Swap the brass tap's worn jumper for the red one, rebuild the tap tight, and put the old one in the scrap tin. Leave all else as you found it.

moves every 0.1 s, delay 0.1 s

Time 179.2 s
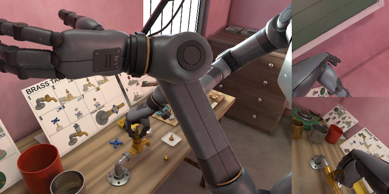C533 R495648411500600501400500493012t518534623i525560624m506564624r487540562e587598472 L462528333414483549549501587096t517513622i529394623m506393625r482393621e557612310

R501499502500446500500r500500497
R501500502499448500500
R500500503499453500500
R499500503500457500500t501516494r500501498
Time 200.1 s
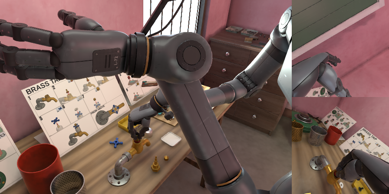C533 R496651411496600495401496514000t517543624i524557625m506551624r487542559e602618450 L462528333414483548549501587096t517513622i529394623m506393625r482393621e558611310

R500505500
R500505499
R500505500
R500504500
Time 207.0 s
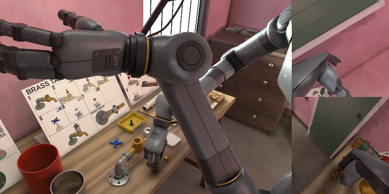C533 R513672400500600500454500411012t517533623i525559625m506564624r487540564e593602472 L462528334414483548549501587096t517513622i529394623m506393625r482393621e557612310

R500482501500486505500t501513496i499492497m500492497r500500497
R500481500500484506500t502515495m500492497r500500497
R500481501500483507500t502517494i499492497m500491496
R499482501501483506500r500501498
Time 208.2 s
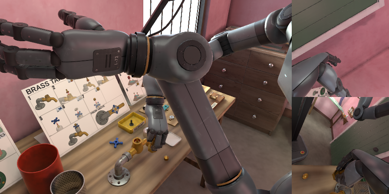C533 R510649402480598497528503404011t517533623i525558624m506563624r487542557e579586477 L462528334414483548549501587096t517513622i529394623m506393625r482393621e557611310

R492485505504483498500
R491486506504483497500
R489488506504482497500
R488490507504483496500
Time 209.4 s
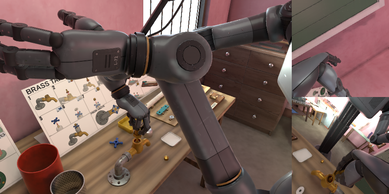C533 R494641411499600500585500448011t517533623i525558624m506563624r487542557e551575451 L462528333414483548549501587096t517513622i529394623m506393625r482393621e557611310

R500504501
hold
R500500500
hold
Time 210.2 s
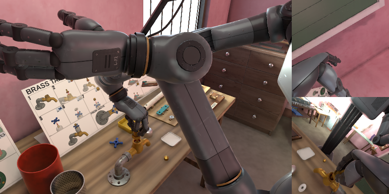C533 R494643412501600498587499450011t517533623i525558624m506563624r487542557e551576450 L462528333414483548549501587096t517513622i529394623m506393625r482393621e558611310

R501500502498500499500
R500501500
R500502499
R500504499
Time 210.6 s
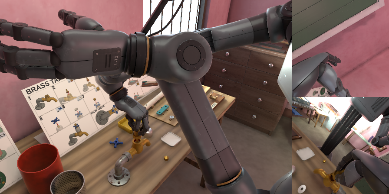C533 R495644413502600496587497450011t517533623i525558624m506563624r487542557e551576450 L462528334414483548549501587096t517513622i529394623m506393625r482393621e557611310

R500505500
R500505501
R500504500
R501504499
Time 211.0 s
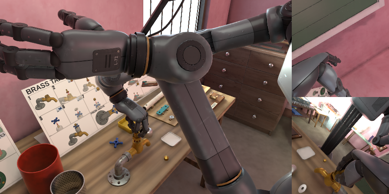C533 R495646413502600496586497450011t517533623i525558624m506563624r487542557e551577449 L462528334414483548549501587096t517513622i529394623m506393625r482393621e557611310

R501505500
R500505500
R500505500
R500503499
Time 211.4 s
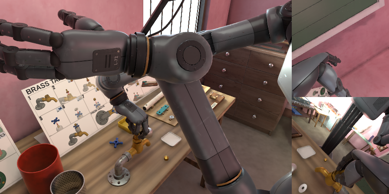C533 R495648413502600496587497450011t517533623i524558624m506563624r487542557e551578448 L462528334414483548549501587096t517513622i529394623m506393625r482393621e557611310

R500499500
hold
hold
hold
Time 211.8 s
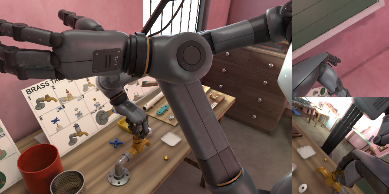C533 R495648413502600496587497450011t517533623i524558624m506563624r487542557e551578448 L462528334414483548549501587096t517513622i529394623m506393625r482393621e558612310

hold
hold
R501500498502503501500
R501500497504509502500
R502500497503526501500
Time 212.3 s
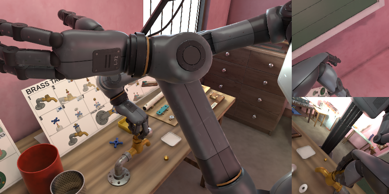C533 R495648413500600500583500445011t517533623i524558624m506563624r487542557e552578450 L462528334414483549549501587096t517513622i529394623m506393625r482393621e557611310

R502500497501543500500
R502500498499551500500
R501499498499552500500e537511541
R501499497499552500500
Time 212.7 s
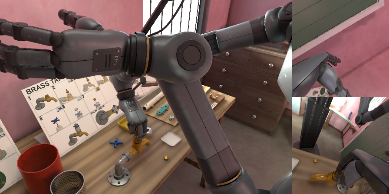C533 R495648412500600501529501404011t517533623i524557624m506563624r487542557e565583466 L462528334414483549549501587096t517513622i529394623m506393625r482393621e558612310

R500500497499553500500
R500500498499551500500
R500500498499549500500
R500500498499547500500
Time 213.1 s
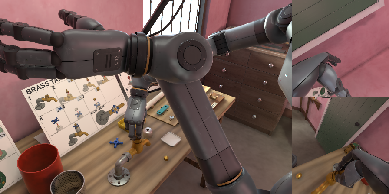C533 R495648411500600501455501411011t517533623i524557624m506563624r487542557e580587478 L462528333414483549549501587096t517513622i529394623m506393625r482393621e558612310

R499500497499547500500
R499500497500549500500
R499500498500551500500
R498500498500553500500
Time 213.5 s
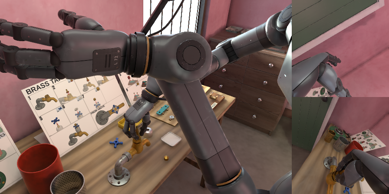C533 R495648410501600499407500463011t516533623i524557624m506564624r487542557e589598474 L462528334414483549549501587096t517513622i529394623m506393625r482393621e557612310

R498500499501553500500
R498500499501553500500
R498500500501553499500
R498500501501553499500
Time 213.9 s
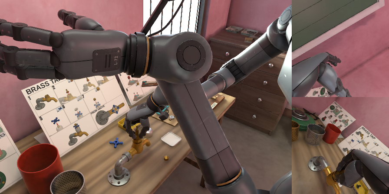C533 R494648410500600499408500539011t516533623i524557624m506564624r487542557e589612455 L462528333414483548549501587096t517513622i529394623m506393625r482393621e557611310

R498500501501553499500e477509449
R500500501501540499500
R501500500501519499500i500495499m500490496r500501500
hold
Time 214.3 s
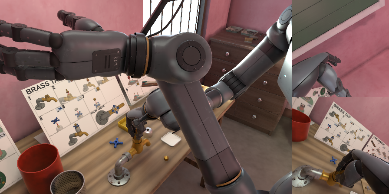C533 R493648410499600499442500581010t516533623i524557624m506564624r487542557e584614441 L462528333414483548549501587096t517513622i529394623m506393625r482393621e557612310

hold
hold
R501499500
R501498500
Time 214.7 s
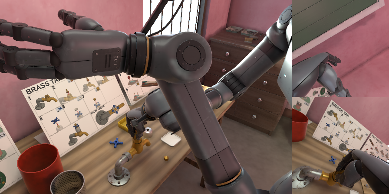C533 R493648410499600500442500582010t516533623i524557624m506564624r486543556e583614439 L462528334414483548549501587096t517513622i529394623m506393625r482393621e557612310

R501497500
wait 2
R501499500t501508498i500497499m500494498
R501501500t500501500i500499500m500499500
R502501500t500499500i500501500m500501500
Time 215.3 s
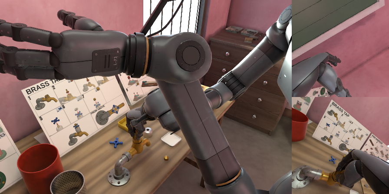C533 R493648410499600500442500582012t516532623i524557625m506564625r486543556e583614439 L462528333414483548549501587096t517513622i529394623m506393625r482393621e557612310

R503502500500497499500t500501500
R503502500500478499500t500500499i500501500
R503502500500456500500t500499500i500501500m500501500e519494544
R504501501500446500500t500492500i501510500m500507500r500499502
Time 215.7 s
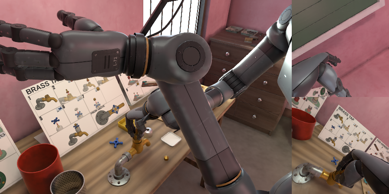C533 R494648410500600500419500559015t517531623i525559625m506566625r486543556e587613448 L462528333414483549549501587096t517513622i529394623m506393625r482393621e558612310

R505500501500444500500t500489500i501512499m500509499r500498506
R503500501500444500500t500491500i501512499m500505499r500497507e512475551
R502500500499444501500t500497500i500505500m500499500r500498506
R501500501499444500500i500500501r500500504
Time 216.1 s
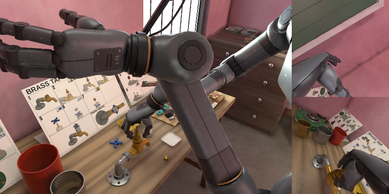C533 R495648410500600501400500491034t516522623i526571624m506573624r487540563e591607464 L463528334414483549549501587096t517513622i529394623m506393625r482393621e558612310

R501500502499445500500t500502501r500500503
R501499503499447500500m500499500
R500499503499450500500
R499499503499451500500
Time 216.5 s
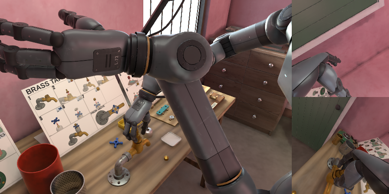C533 R495649411500600502437501422030t516523624i526570625m506571624r487540566e584589478 L462528334414483548549501587096t517513622i529394623m506393625r482393621e557612310

R499499502499451500500
R499498500499448500500
R499499500500446499500
R499499501500444499500t500506500i499494500m500495500
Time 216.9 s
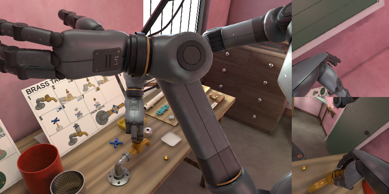C533 R495648412499600501506501400030t516524624i526570625m506571624r487540566e571582474 L462528334414483548549501587096t517513622i529394623m506393625r482393621e557612310

R499500500500444499500
R499500500500444500500t500506499i499493499m500495500
R499499500501444500500t500506499i499493499m500495500
R499498500501457499500t500503500m500495500
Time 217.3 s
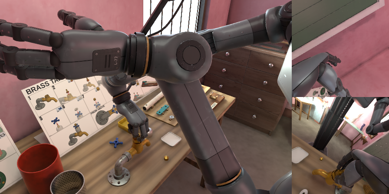C533 R494649412499600499578500437018t517530624i525563625m506565624r487540566e555579455 L462528333414483548549501587096t517513622i529394623m506393625r482393621e557611310

R500499499501478499500t500499500i500496500m500495500
R500500500t500501500i500499500m500499500
Rt500511497i500496498m500497498r500500499
Rt501520494i499492497m500494497r500500497
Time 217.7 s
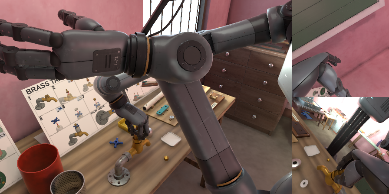C533 R494648412500600500593500463015t517530624i525561625m506562625r487540566e549576444 L462528334414483548549501587096t517513622i529394623m506393625r482393621e557611310

Rt502521493i499491497m500492496
R500499500500504500500t501516495i499493498m500493497r500500497
R501499499500523500500r500500497e509502521
R502500499500543500500r500500497
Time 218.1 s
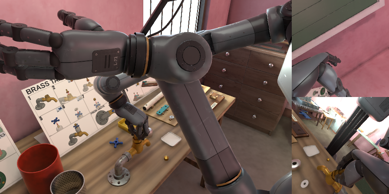C533 R494648412500600501590500457013t517532623i525560624m506562624r487540563e549577445 L462528333414483548549501587096t517513622i529394623m506393625r482393621e557612310

R502499499499553500500r500500497
R502499499499555500500
R502499499499556500500t502518494i499492497m500491496r500501497e540509546
R501499498499556500500t503520493i499490497m500490496
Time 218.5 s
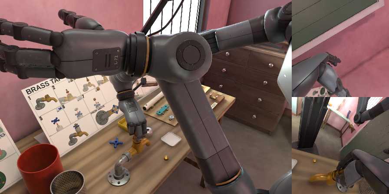C533 R495648412500600501533501406013t516532623i525560624m506562624r487540560e560581463 L462528334414483549549501587096t517513622i529394623m506393625r482393621e557612310

R501499499500553500500t504522492i499490496m500489495
R501500498500551501500r500501499e537508524
R501500498499549501500e536518513
R501499498499548501500r500501499
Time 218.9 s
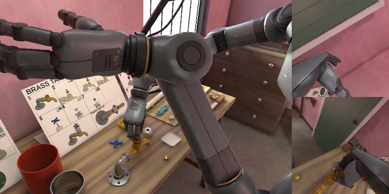C533 R495649411501600501449501414012t516532623i525559624m506562624r487542557e580586478 L462528334414483549549501587096t517513622i529394623m506393625r482393621e557612310

R501499498500549500500e529533492
R500499497500552500500
R500499497500555501500
R499499498501556501500
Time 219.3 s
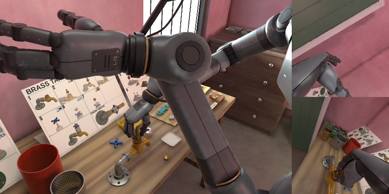C533 R495649411501600499403501474012t516533623i525559624m506563624r487542557e591601471 L462528334414483549549501587096t517513622i529394623m506393625r482393621e557612310

R499499498501556500500
R499499498501556500500
R498499499501555500500t502511497i500495499m500494498e482517449
R498499500501556499500t499500500i500501500m500499500
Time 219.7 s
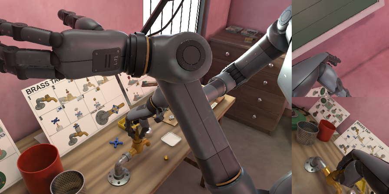C533 R494649410500600499415500553012t516532623i525559624m506563624r487542557e588613451 L462528334414483548549501587096t517513622i529394623m506393625r482393621e557612310

R500499499501531499500t500499500m500501500
R501500498502487500500t500499500i500502500m500502500
R502500499502456500500t501498500i500502500m500501499e516491543
R504500501501446500500t500497500i500503500m500501499
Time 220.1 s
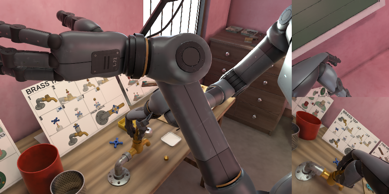C533 R494649410500600500419500559016t516531623i525561624m506566625r487542557e586614446 L462528333414483548549501587096t517513622i529394623m506393625r482393621e557612310

R504500501500444500500t500493500i501507500m500506499r500499504
R503501500500444500500i501507500m500506500r500499505
R501500500500444500500t501496500m500504500r500499505e497464545
R501500502500444500500t501498500m500500501r500499506
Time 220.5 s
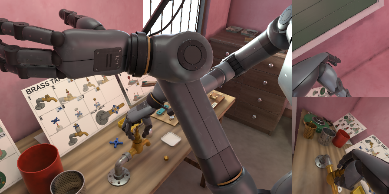C533 R495649410500600500404500471029t516524623i526569624m506571624r487541561e591601471 L462528333414483549549501587096t517513622i529394623m506393625r482393621e558612310

R500500504500446500500r500499505
R500500504500449500500m500499500
R499500504500451500500r500500502
R499499503500451500500
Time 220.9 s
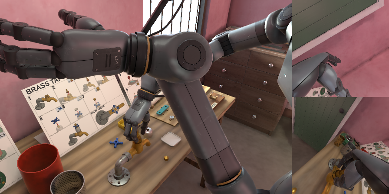C533 R495649411500600501451501413030t517523623i526570624m506570625r487540566e580585479 L462528334414483548549501587096t517513622i529394623m506393625r482393621e557612310

R499499501500449500500
R498499501500446499500
R498499501500444499500t500502500i500499500m500498500
R499499500500443499500t500505500i500497500m500495500
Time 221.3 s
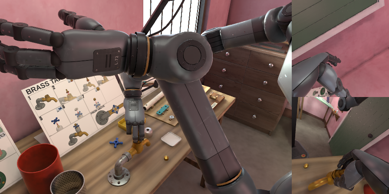C533 R495648412499600500527501404029t517524623i526569624m506570624r487540567e564581468 L462528334414483548549501587096t517513622i529394623m506393625r482393621e557612310

R499500500501444499500
R499500500501444500500t500504500i500497500m500495500
R499499500501447500500t500503500i500497500m500495500
R500499500501466499500t500503500i500497500m500495500
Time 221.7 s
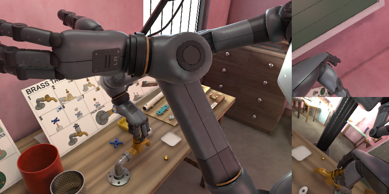C533 R494649412499600499588501452019t517529623i525566624m506564625r487540567e551577448 L462528333414483548549501587096t517513622i529394623m506393625r482393621e557612310

R500499500501487499500t500504500i500497500m500495500
Rt500499500i500497500m500499500
Ri500496501
hold
